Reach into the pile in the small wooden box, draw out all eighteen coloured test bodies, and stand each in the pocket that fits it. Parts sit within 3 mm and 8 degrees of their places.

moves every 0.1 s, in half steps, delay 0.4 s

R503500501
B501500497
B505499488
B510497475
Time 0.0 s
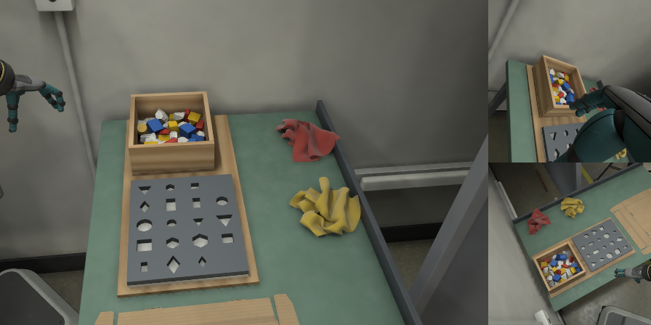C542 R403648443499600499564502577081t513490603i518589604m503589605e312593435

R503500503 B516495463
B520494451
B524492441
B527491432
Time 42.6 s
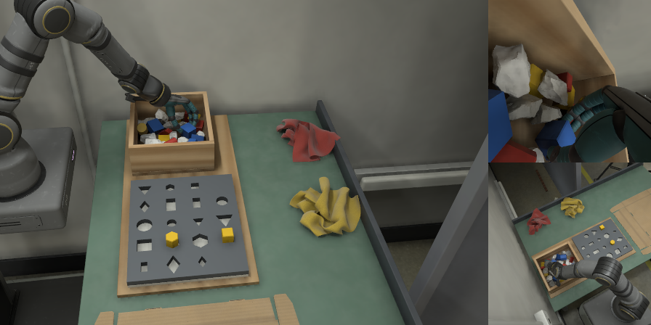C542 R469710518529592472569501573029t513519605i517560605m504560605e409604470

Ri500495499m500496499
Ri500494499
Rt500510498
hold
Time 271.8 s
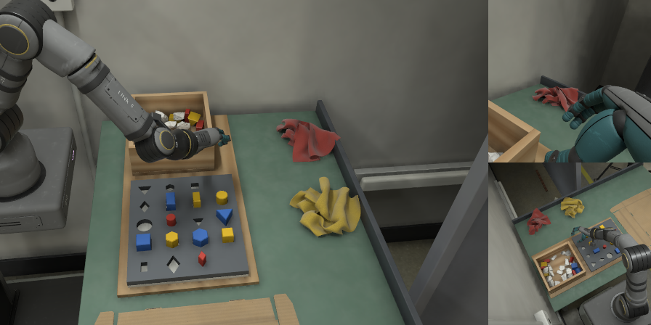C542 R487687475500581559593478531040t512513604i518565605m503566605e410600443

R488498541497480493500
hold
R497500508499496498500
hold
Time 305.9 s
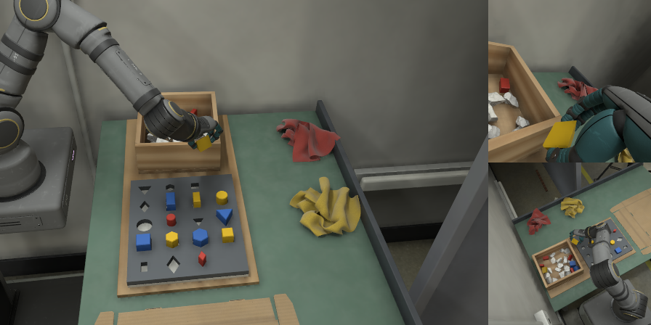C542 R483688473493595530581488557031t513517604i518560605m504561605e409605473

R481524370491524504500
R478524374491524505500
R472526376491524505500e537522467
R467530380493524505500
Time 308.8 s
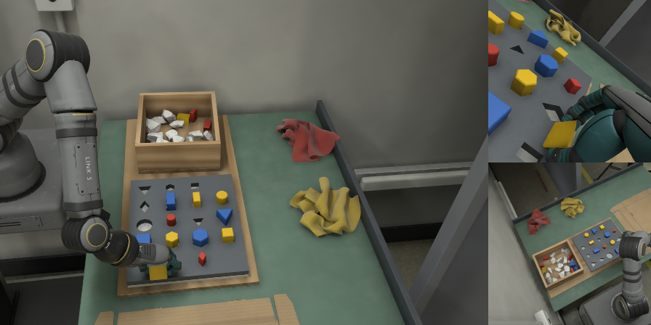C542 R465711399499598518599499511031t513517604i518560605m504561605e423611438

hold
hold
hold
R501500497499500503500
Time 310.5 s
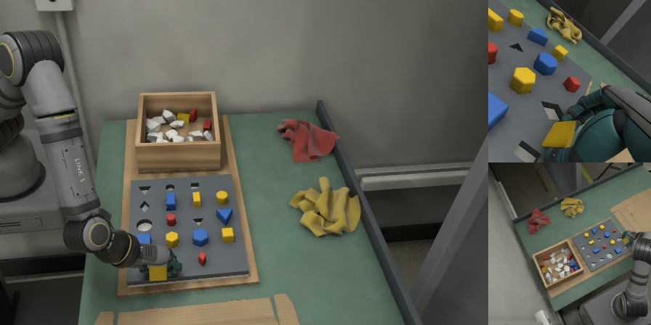C542 R465711398498598517599500511034t514515604i518561606m504562605e416606429

Rt499499500m500502500
hold
hold
hold
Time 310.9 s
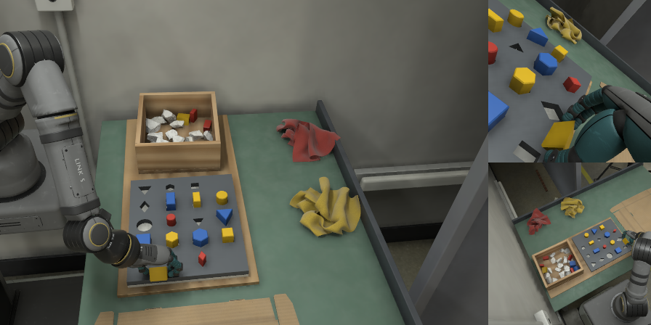C542 R465711398498598517599500511039t514513604i518564606m504565605e415606429

R499492498
R497486499
R497480499499498498500
R498478501498492494500
R497478499494484485500
R497480497492474478500
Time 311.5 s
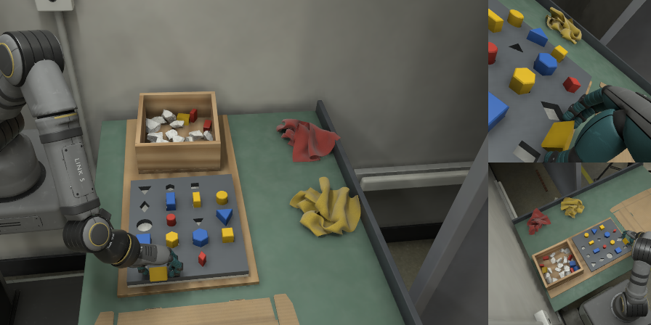C542 R465710398498598517599500511042t513512604i518566606m504566605e415606429

R495484498492468473500
R494486496491464471500
R494490496491462469500
R493494494491462469500
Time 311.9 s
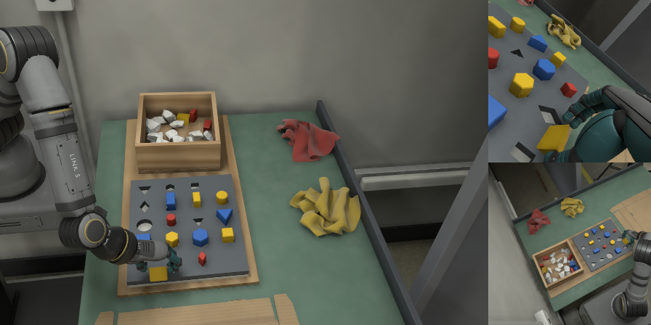C542 R464707398501599516599497516042t513512604i518566606m504566605e414605430

R493496494491462469500
R495498493492462469500
R496500495492462469500
R496500495492462469500
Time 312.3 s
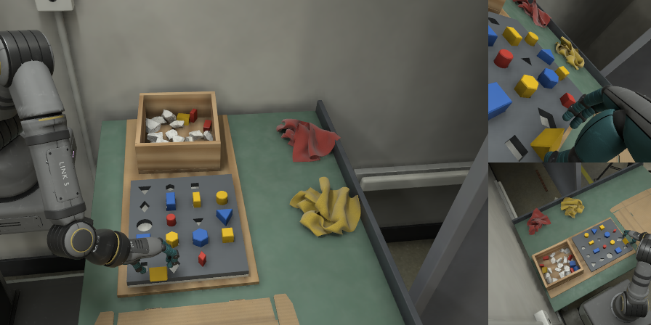C542 R464705397514598512592483534042t513512604i518567606m504566605e412605427

R494500496491462469500
R493500494491462469500
R495500493491462469500
R495502493491462469500
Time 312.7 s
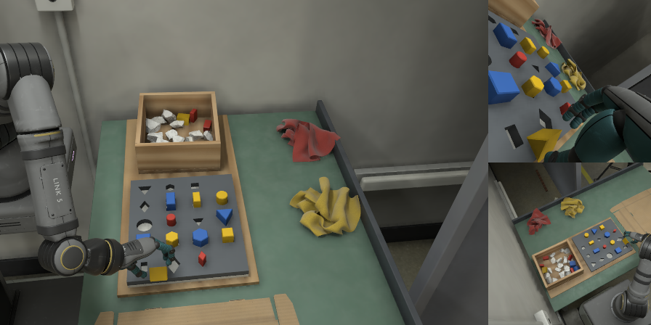C542 R463705396527595512579471553042t513512604i518567606m504566605e413608422

R495504493491464469500
R495504493492462469500
R495504493492462469500
R495506493491462469500
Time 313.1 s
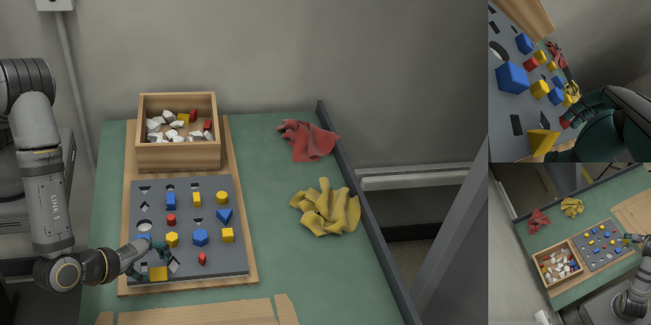C542 R463705395540591514561462569042t513512604i518567606m504566605e415612417

R496504495491464469500
R496504495491464469500
R496504495491462469500
R497506493491462469500
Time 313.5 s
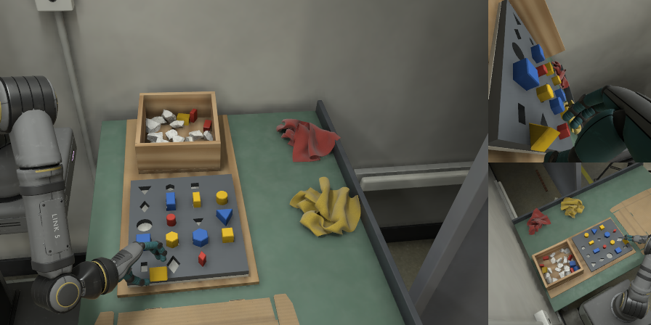C542 R463705394551584519539457581042t513512604i518567606m504566605e416617412

R497506493491462469500
R498508494491466471500
R497514499494474479500
R500520504497484486500
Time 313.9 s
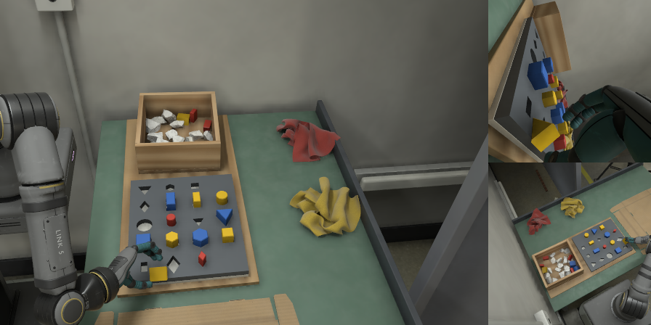C542 R462706394560576526515457589042t513512604i518567606m504566605e417622408

R501524508
R500526511
R500526511
R500522511
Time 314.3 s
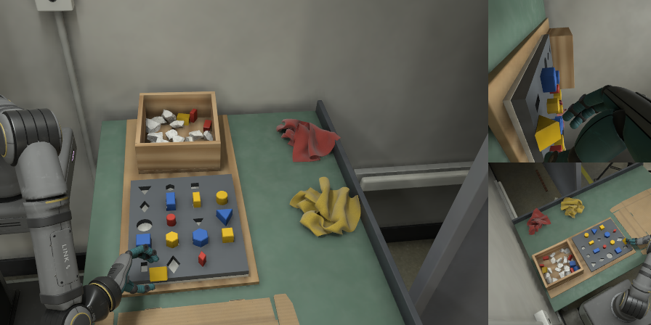C542 R462707393565568534493460592042t513512604i518567606m504566605e418628404

R499516509
hold
hold
hold
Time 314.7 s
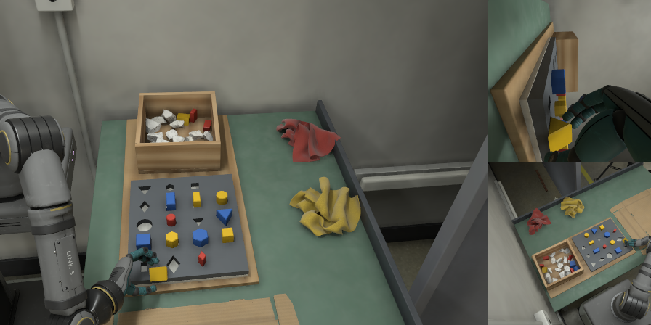C542 R462710394566567536490461591042t513512604i518567606m504566605e419631403

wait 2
R501500502t500503500i500497500m500497500
R500498504i500498500m500499500
Rt500508499i499495499m500498499
R501498504t500500501i500499500m500500501
Rt500504500i500496500m500498500
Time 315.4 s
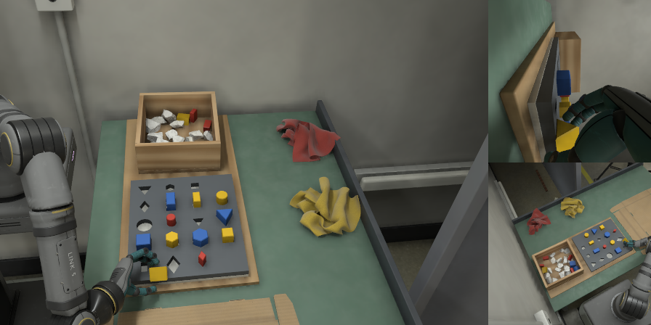C542 R462712395566567535491461591042t513512604i518566606m504566605e419632403

Rt500499500i500499500
Rt500504500i500498500
Rt500499500i500501500m500499500
Ri500501500
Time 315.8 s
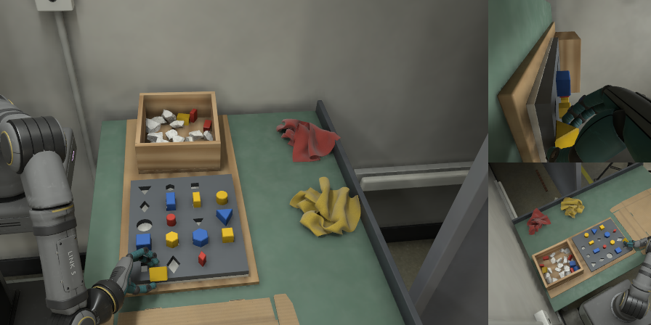C542 R462712396566567535491461591035t513516605i518563605m504565605e419631403

hold
R499500503
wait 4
Rt500505500i500495500m500495500
hold
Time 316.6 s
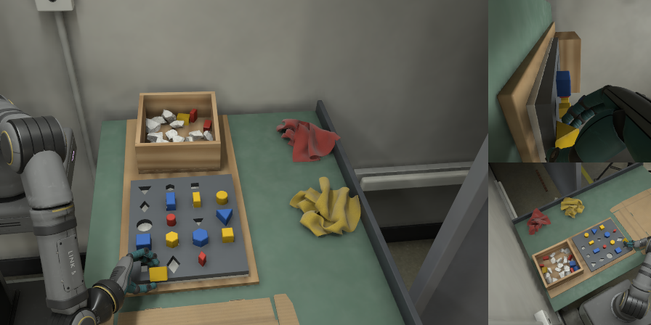C542 R462712396566567535491461591033t513517604i518562605m504563605e419631403

Ri500495500m500495500
Rt500504500i500495500m500495500
Rt500499500i499500500m500495500
Rt500501500i500499500m500499500
Rt500505499i500497499
Rt501509498i500495499m500500499
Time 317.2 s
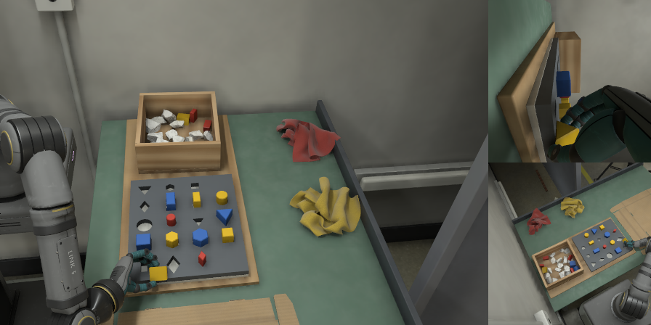C542 R462712396566567535491461591025t513520605i518558605m504558605e419631403

Rm500499499
Ri500495499m500497499
hold
Ri500494499
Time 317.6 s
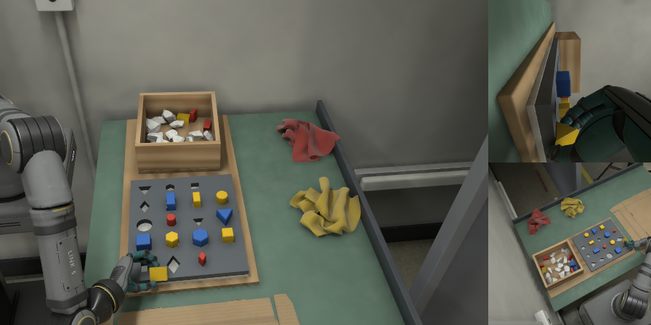C542 R462712396566567535491461591024t513520605i518557605m504557606e419631403

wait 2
R502490499
R501478502
R501464508501498504500
R500456522503496507500
R498454546509492518500
R498456567512486527500
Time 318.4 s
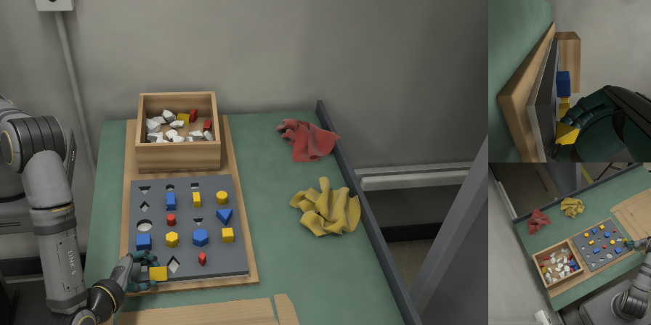C542 R462712396566567535491461591023t513521604i518557606m504556605e419631403

R497462582513482536500
R496470587513480540500
R494478586512478543500
R493482584510476543500
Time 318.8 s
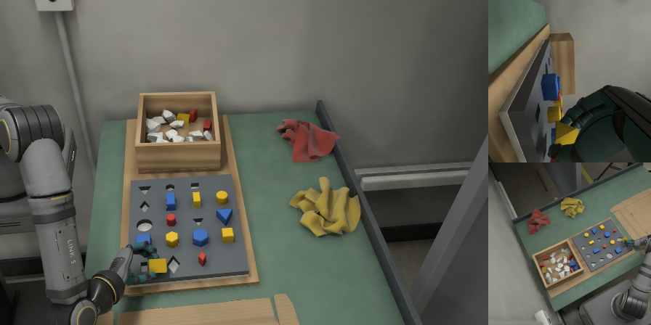C542 R461706399563568537491459591023t513521604i518557606m504556605e419626406

R492484580507476542500
R490488576504476544500
R490490570502476544500
R491490566497476544500
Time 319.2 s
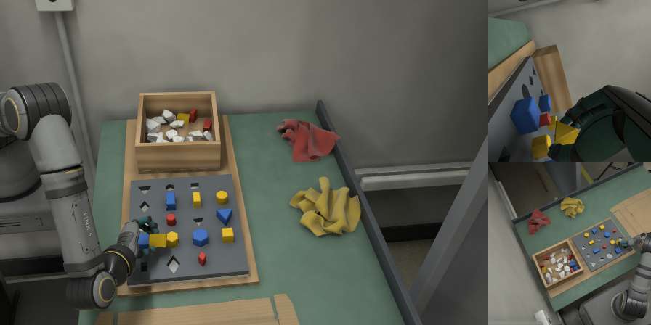C542 R460702412544576547491451587023t513521604i518557606m504556605e421621413

R489492562495476543500
R487492561492474541500
R488494558490476540500
R489496556488476541500
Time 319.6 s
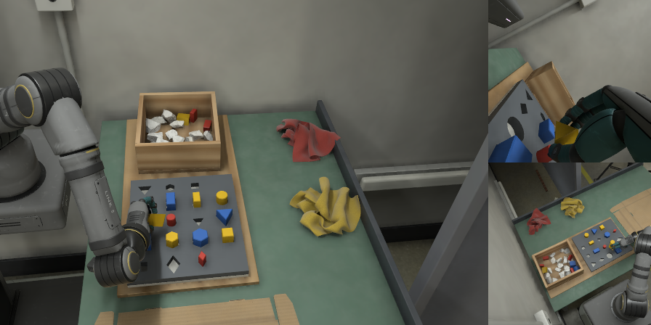C542 R458700424520582554492447584023t513521604i518557606m504556605e423618420

R489498551485476540500
R489500549483476539500
R490500547480476537500
R490500547477478536500
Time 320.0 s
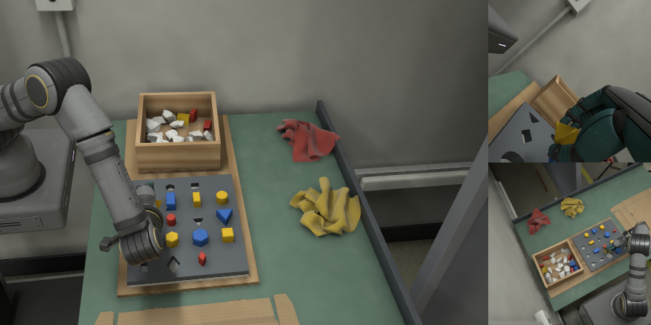C542 R455699433494585552493448585023t513521604i518557606m504556605e426617427

R494500545475478535500
R495502544472478534500
R497504544470478533500
R497504544469480531500
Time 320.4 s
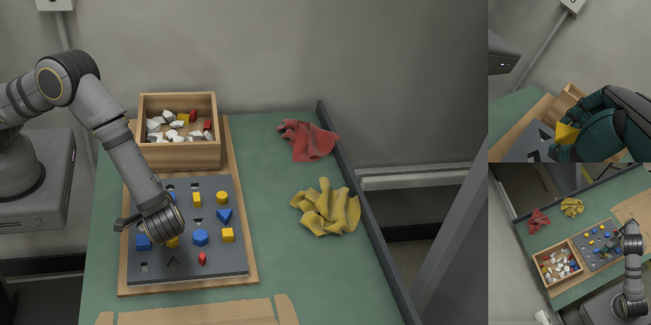C542 R452699441469586542492454589023t513521604i518557606m504556605e428618434

R497504544466480530500
R497504542465480526500
R499502543462480525500
R499502543462482523500t501506499i499496499m500499500
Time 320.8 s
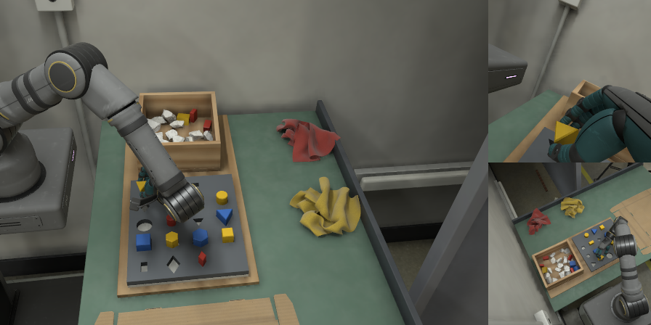C542 R451699446452583527489464593023t513521604i518557606m504556605e430618441

R500506540465484520500t501505500
R499512537470486516500
R499520526478490510500t500505499
R499524515487494505500
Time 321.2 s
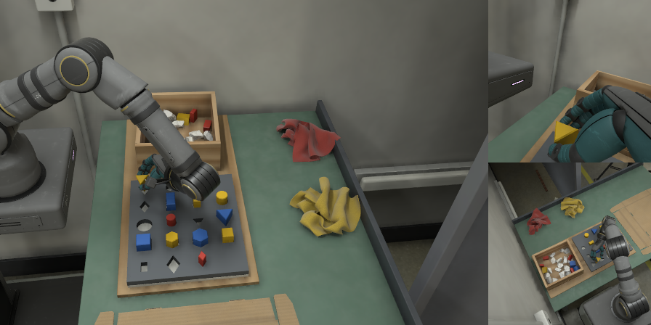C542 R450699453436577504483481597023t513521604i518557606m504556605e431620449

R500518506
hold
hold
R500502500
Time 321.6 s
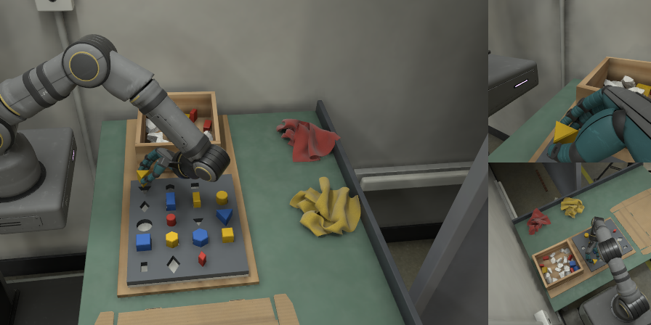C542 R449700458429569485476496597023t513521605i517557606m503556605e432622455

hold
hold
R499502498500498500500
R499506498499496498500
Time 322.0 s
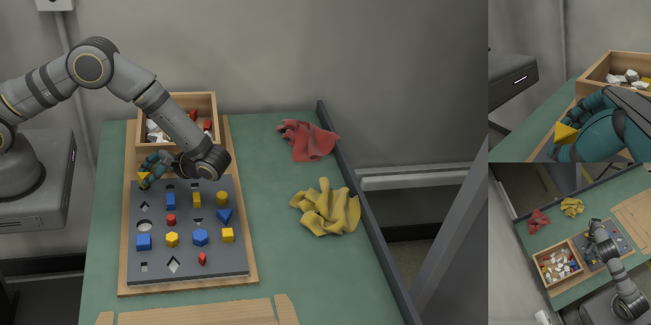C542 R449703459429568483475498597023t513521605i517557606m503556605e433624456

R499508498497494499500
R497512497497492499500
R499510498
R499510498499494498500
hold
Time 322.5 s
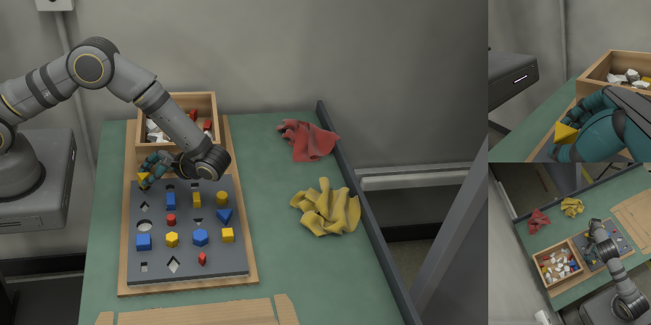C542 R449703459429568482474498597023t513521605i517557606m503556605e433624457

hold
hold
hold
R500500500
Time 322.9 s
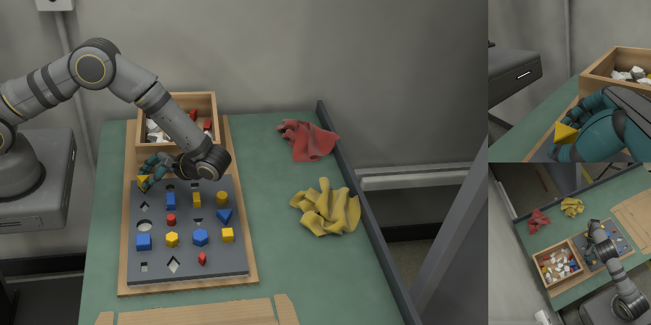C542 R449705459430569479471500596023t513521605i517557606m503556605e433625457

R501502502t500504499i501497499m500498499
R503506501500498500500t500503500
R503508501
R503510501t500501500
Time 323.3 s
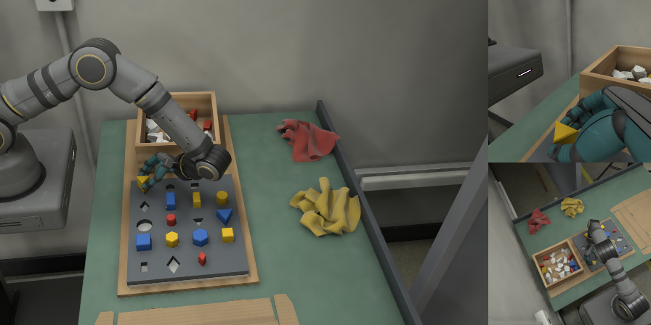C542 R449705458431569478470500595020t513523604i517555605m503556605e433625458

R500512500
R500514500
R500514500t500499501i500501501m500500501
R500514500t500502501i500498501m500497501
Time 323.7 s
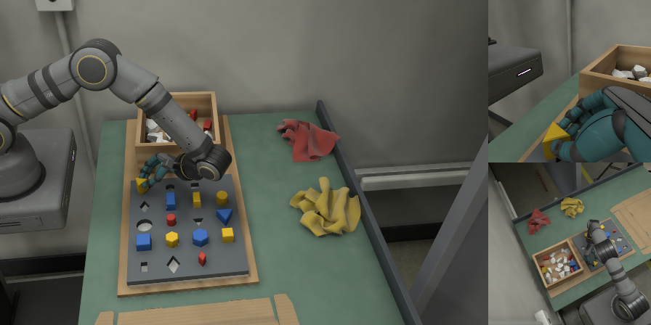C542 R449706459431569478469500595014t513526604i518553604m504554604e434626458

R500512500
Rt500505500i500496500m500495500
Rt500505500i500495500m500495500
Ri500497500m500495500
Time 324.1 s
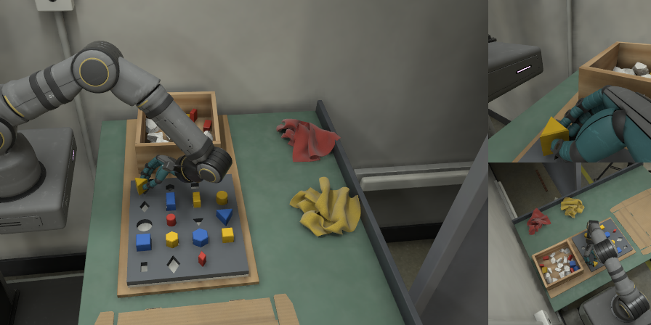C542 R449708459431569477469500595014t513527604i518552604m504554604e434627458

Rt500499500i499500500m500495500
Rm500495500
Rt500505499i500496499m500499499
Ri500496499
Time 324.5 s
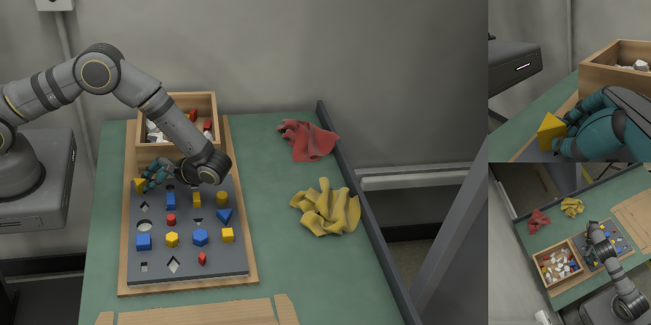C542 R449710459431569477469500595008t513529605i518550606m504549605e435628458

Rt500502500i500499500m500501500
Rt500497501i500503501m500502501
Rt500495501i500504501m500502501
Rt500494500i500505500m500505500
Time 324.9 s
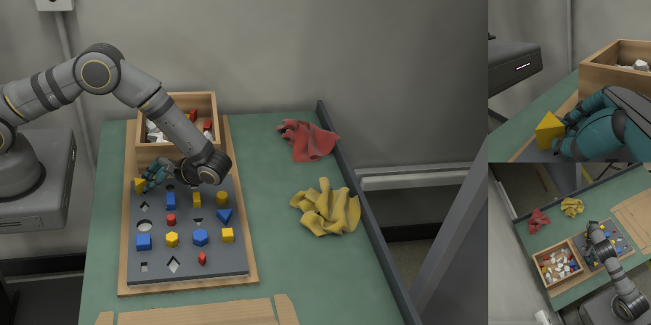C542 R449710459431569477469500595005t513529605i517550606m504544605e435628458

Rt500491500i500508500m500511500
Rt500487499i500513499m500511499
Rt500484500i500516500m500513500
Rt500488499m500514500
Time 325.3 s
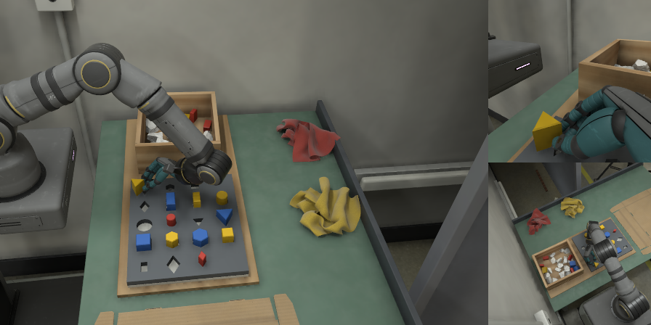C542 R449710459431569477469500595006t513529605i518550606m503546606e435628458

Ri500506500
hold
hold
hold
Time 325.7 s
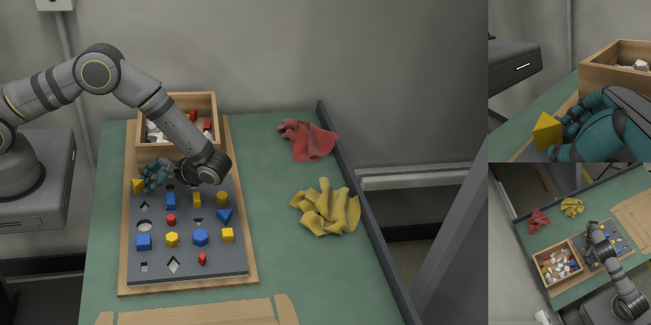C542 R449710459431569477469500595030t513517605i518563606m503558605e435628458

hold
hold
hold
R497498499505494492500
R495494498511486485500
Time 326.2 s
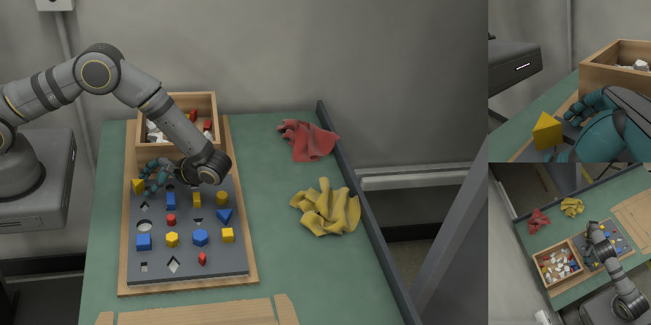C542 R449710459431569477469500595046t513510604i518568606m503569605e435628458

R492490497517478477500
R492486497520474473500
R490486497521474471500
R490488497523474470500
R490488497523472470500e470454490
R488490496523472470500
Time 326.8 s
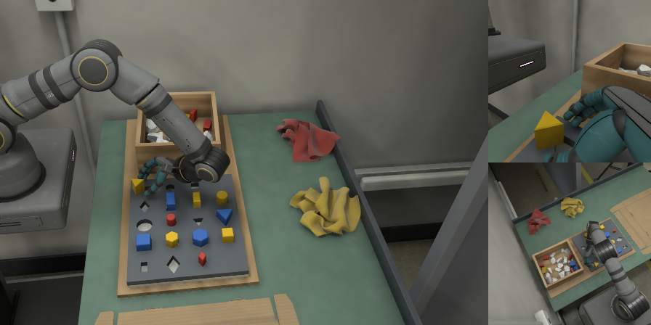C542 R449709459437574477464498593046t513510604i518568606m503569605e433626458

R490490495521472471500
R490492495521472471500
R490492495521472471500
R490492495521472471500
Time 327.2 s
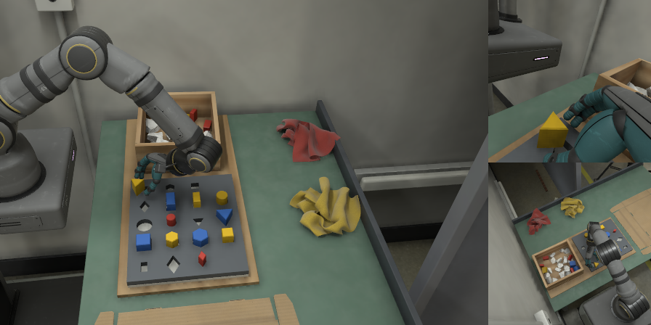C542 R448708458453585479450494587046t513510604i518568606m503569605e429619458

R490494495523474470500
R490496495523474470500
R490498495523472470500
R489498493521472471500
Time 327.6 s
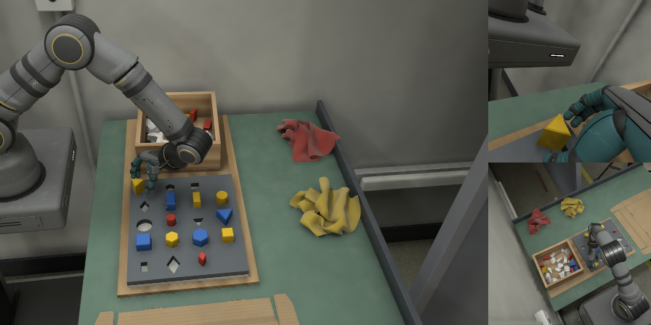C542 R447707458470594483437494577046t513510604i518568606m503569605e424612456

R489500493521472471500
R490500495518476474500
R494500496514484482500
hold
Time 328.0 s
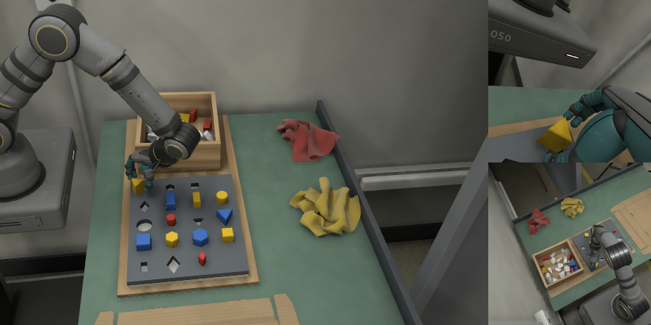C542 R446707458487599492426496567046t513510604i518568606m503569605e419607454

R499500498503496497500
hold
hold
hold
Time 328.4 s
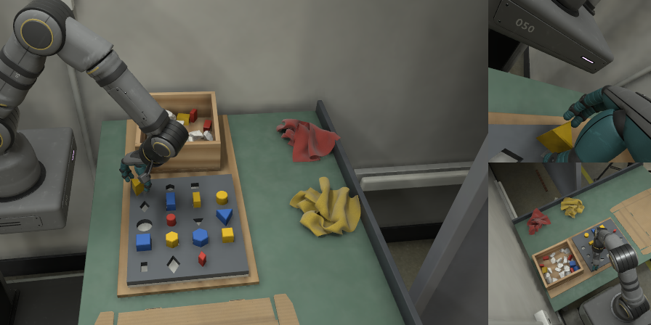C542 R445707457502600501417501556046t513510604i518568606m503569605e415603452

R497500499500496500500t500506500i500495500m500495500
R493500498500492500500
R493500498i500495500m500495500
Ri500498500m500499500
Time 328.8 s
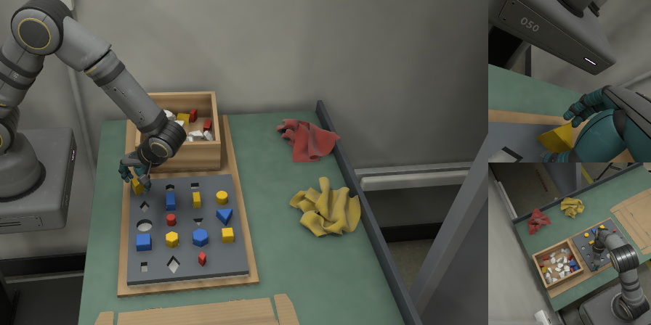C542 R445707457504600503416502555046t513510604i518568606m503569605e415603452

Rt500506499i500496499m500498499
Rt500499500i500498500m500499500
Rt500503500i500496500m500498500
Rt500499500i500501500
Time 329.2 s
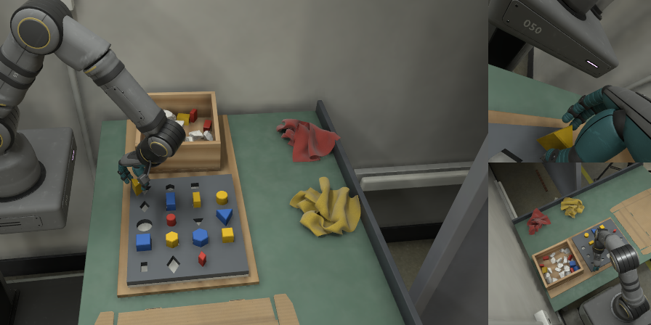C542 R444707457504600503415502552036t513515604i518564606m503564605e414603452

Rt500503500i500498500
Ri500495500m500496500
Rt500503500i500495500m500495500
Rt500503501i500495500
Ri500495500m500495500
Rt500503500i500495500m500495500
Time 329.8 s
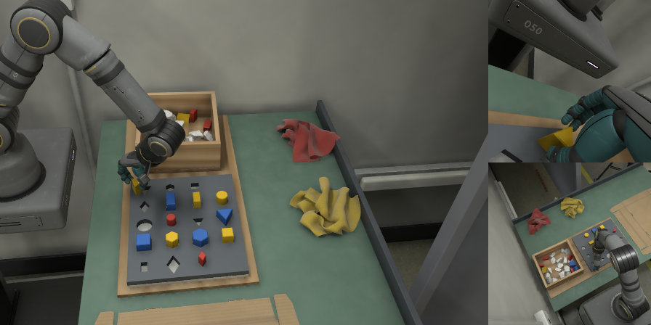C542 R444707457504600503414502552030t513518604i518561605m504562605e414603452

Rt500505500i500494500m500495500
Rt499505500i500494500m500495500
Rt499500500i500499500m500495500
Rm500494499
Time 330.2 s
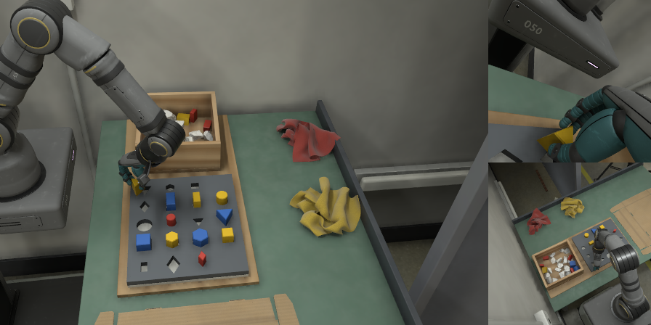C542 R444707457504600503414502552021t513521605i517554606m504556605e414603452

Rt500500499m500494499
Rm500494499
Rm500494500
Rm500494500
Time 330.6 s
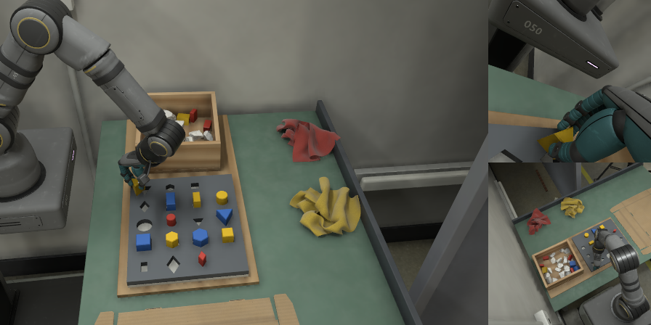C542 R444707457504600503414502552017t513522605i518551606m503552606e414603452

Rt500504499i500498499m500498499
Rt500509499i500495499m501498498
R500496500t500510498i500494498
R503492501500498500500t500508499i500495499m501497498
